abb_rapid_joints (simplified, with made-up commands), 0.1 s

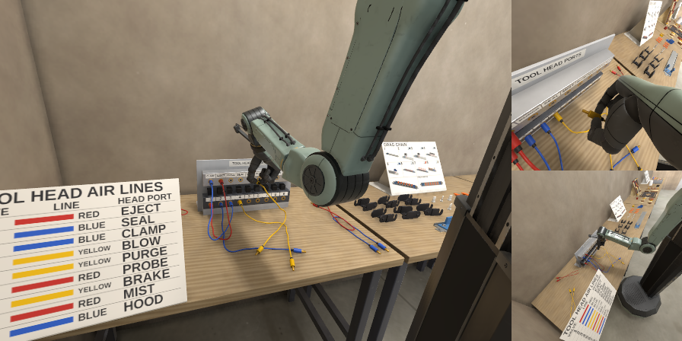R joints 36 6 101 -22 -94 81, 438 -335 163, 26 12 -96, -45 -86 -23, 0, tips 23 42 128, 25 69 131, 8 54 76, -13 52 68. Torso joints 830. Base. Camera 103 386 491, 41 -85 -32, -89 -45 6
MoveAbsJ [36.2,6.3,100.6,-22.4,-94.4,81.4], v10, fine, tool0;
g_MoveTo 0.3;
Set_thumb [22.6,41.8,128.4];
Set_index [24.8,68.7,131.2];
Set_middle [8.3,53.7,76.2];
Set_ring [-13.3,51.8,67.9];
Set_torso [830.4];
Set_base [0.0,0.0,0.0];

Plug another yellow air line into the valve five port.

MoveAbsJ [39.0,9.0,91.8,-17.8,-91.8,87.7], v400, fine, tool0;
g_MoveTo 0.4;
Set_thumb [24.6,46.8,126.4];
Set_index [25.8,62.7,127.2];
Set_middle [8.3,52.9,76.9];
Set_ring [-13.3,51.9,67.9];
